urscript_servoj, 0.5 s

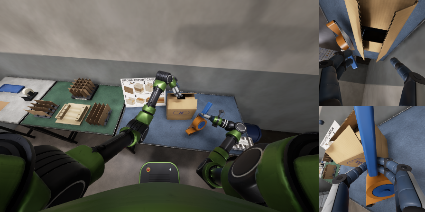R joints 47 1 91 86 -106 53, 500 -350 218, 70 43 -57, 5 -83 -56, 16, tips 0 -16 145, 12 17 146, -12 17 147. L joints -26 33 79 9 -66 -140, 653 -154 326, -6 -57 -82, 100 0 -8, 87, tips 0 53 146, 12 -52 147, -12 -52 147. Torso joints 768. Base. Head 0 57. Camera 104 -2 960, 54 0 -84, 0 -100 0
servoj([0.8187, 0.0139, 1.5839, 1.4989, -1.8577, 0.9310]) # right
rq_move(223) # right
set_thumb([0.000, -0.016, 0.145]) # right
set_index([0.012, 0.017, 0.146]) # right
set_middle([-0.012, 0.017, 0.147]) # right
servoj([-0.4463, 0.5826, 1.3840, 0.1522, -1.1452, -2.4451]) # left
rq_move(78) # left
set_thumb([0.000, 0.053, 0.146]) # left
set_index([0.012, -0.052, 0.147]) # left
set_middle([-0.012, -0.052, 0.147]) # left
set_torso([0.768])
set_base([0.000, 0.000, 0.0000])
set_head([0.0003, 0.9962])

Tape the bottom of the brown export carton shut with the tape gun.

servoj([0.9270, 0.2692, 1.2278, 1.6194, -1.7784, 0.7735]) # right
rq_move(253) # right
set_thumb([0.000, 0.002, 0.137]) # right
set_index([0.012, 0.000, 0.139]) # right
set_middle([-0.012, -0.007, 0.135]) # right
servoj([-0.4460, 0.5686, 1.3841, 0.1537, -1.1312, -2.4477]) # left
rq_move(77) # left
set_middle([-0.012, -0.051, 0.147]) # left
set_head([0.0031, 0.9963])
